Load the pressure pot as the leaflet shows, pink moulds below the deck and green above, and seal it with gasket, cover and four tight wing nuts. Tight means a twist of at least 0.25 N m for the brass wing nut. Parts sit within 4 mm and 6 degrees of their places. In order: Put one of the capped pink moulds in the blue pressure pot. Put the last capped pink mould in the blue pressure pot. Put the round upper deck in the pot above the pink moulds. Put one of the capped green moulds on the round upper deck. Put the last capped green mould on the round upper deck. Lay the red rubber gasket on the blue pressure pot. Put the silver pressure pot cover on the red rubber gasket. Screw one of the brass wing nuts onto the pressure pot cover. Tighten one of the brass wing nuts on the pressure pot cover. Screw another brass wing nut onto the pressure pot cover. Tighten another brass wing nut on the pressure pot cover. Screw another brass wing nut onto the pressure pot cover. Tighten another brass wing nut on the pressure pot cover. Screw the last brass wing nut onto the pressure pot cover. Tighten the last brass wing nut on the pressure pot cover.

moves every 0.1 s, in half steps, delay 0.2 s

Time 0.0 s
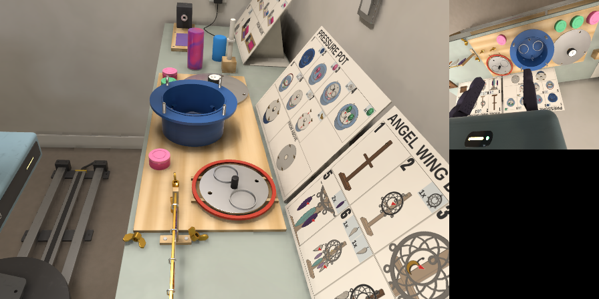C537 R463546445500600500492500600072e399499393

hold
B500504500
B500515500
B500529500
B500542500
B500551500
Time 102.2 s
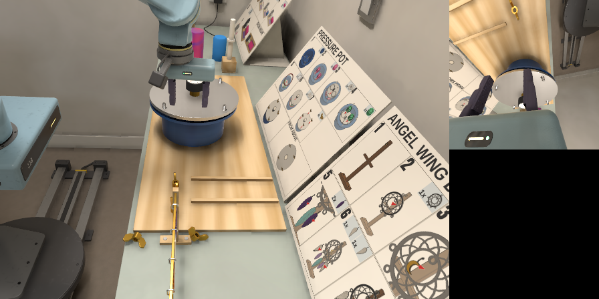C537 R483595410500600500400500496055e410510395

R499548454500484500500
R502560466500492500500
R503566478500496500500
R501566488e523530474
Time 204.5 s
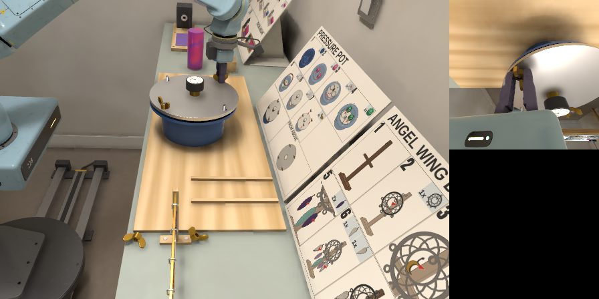C537 R508608468500600500527500404014e429541482

R498500500500500500516
hold
hold
hold
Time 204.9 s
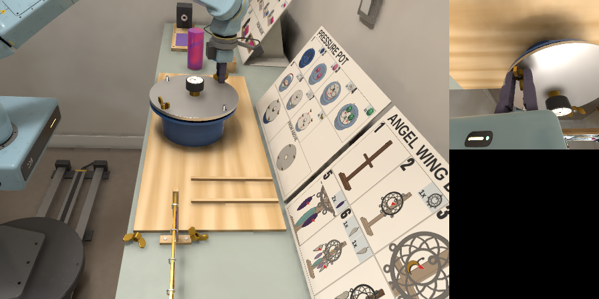C537 R508608468500600500525500403015e428542483

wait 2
R500498500
R500492498
R500482498
R500474496
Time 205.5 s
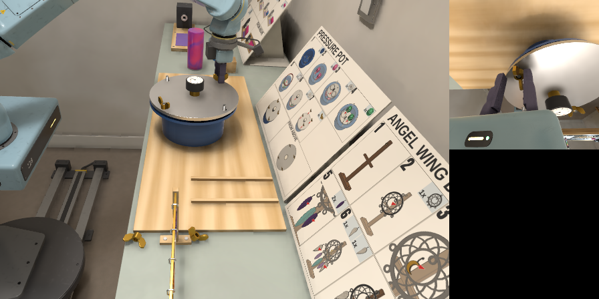C537 R508608468500600500525500403031e428541483

R500472498
R500478498500492500500
R500488500500456502500
R500498500500418502500
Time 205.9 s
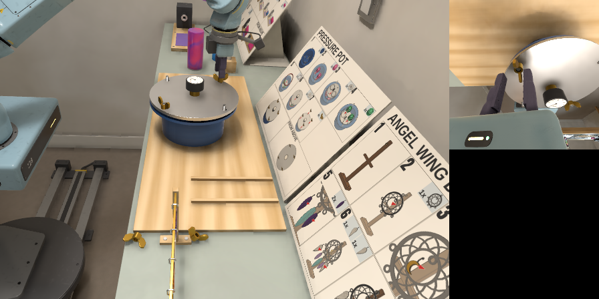C537 R508604468501600500526500403031e428539481

R500500498500400500500
R500500500500396500500
R500500500500396500500
R502500500500398500500
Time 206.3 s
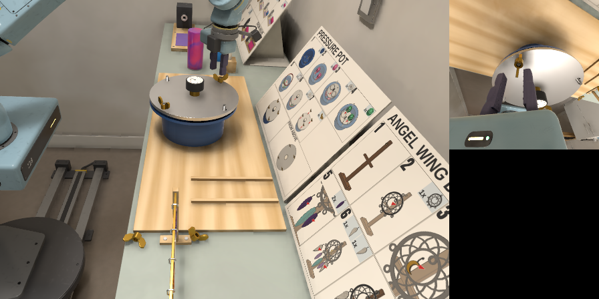C537 R507602468500600500562500422031e428535476

R502500500500396500500
R500500500500396500500
R498500500500396500500e503486472
R500500500500396500500
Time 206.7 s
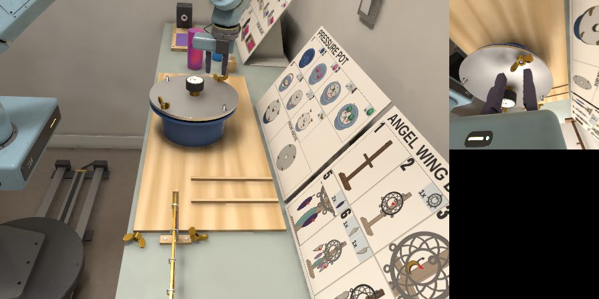C537 R508602467501600500600499499031e429530468

R500500500500396500500
R500498500500398500500
R500500500500398500500
R500502502500396500500
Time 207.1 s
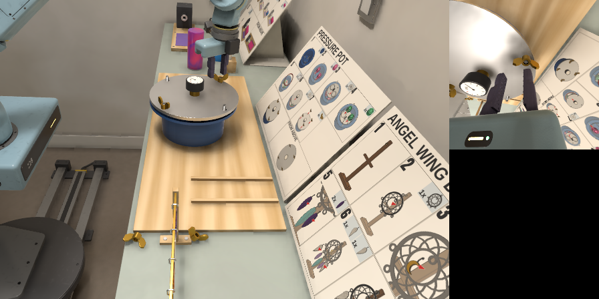C537 R508602467501600500571499570031e430527461

R500500500500396500500
R500500502500396500500
R500500500500398500500
R500500500500398500500
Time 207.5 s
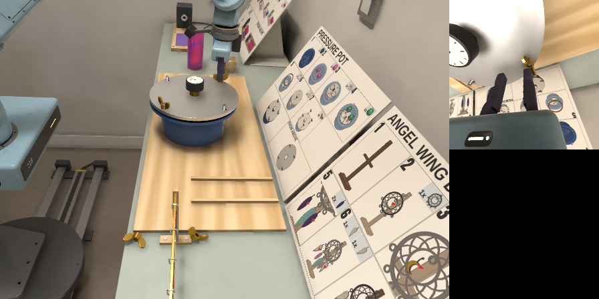C537 R508602468500600501500499600031e431525455

R500500500500398498500
R500500500500396498500
R500500500500396500500
R500500500500398500500
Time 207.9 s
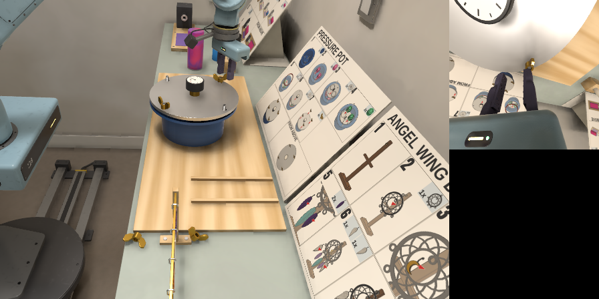C537 R508602468500600501430499572031e433525448

R500500498500398500500
R498498498500396500500e504500480
R500500500500396500500
R500500500500396500500
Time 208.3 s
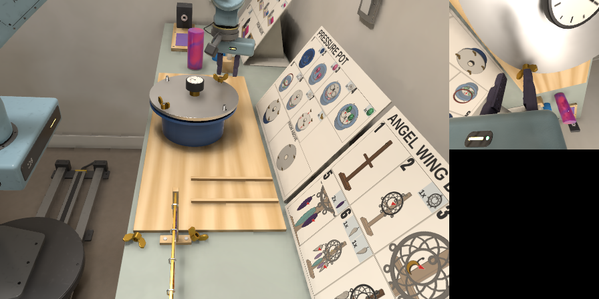C537 R508602468500600500400500502031e434525443

R500502498500396500500
R500502500500398500500
R500500500500398500500
R500500500502402500500
